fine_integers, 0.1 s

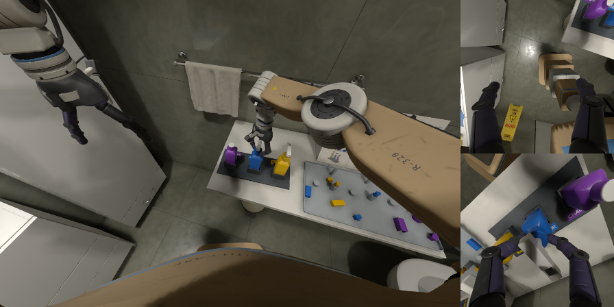R 505 -138 162, 0 0 -100, 83 56 0, 30, tips 0 -24 146, 0 23 146. L 342 258 426, 0 0 -100, 0 -100 0, 126, tips 0 75 146, 0 -74 147. Base. Camera 91 -1 686, 61 -2 -79, -3 -100 0
50531,-13773,16195,14701,27762,-59,2972,0,-2350,14578,0,2282,14634,34237,25785,42568,-31410,-2,29,12610,0,7456,14602,0,-7405,14655,0,0,0

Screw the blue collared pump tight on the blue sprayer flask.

50490,-13743,16121,14824,27701,-66,3550,0,-2701,14575,0,2692,14633,34257,25778,42564,-31395,-2,46,12610,0,7457,14601,0,-7405,14655,-19,16,-4
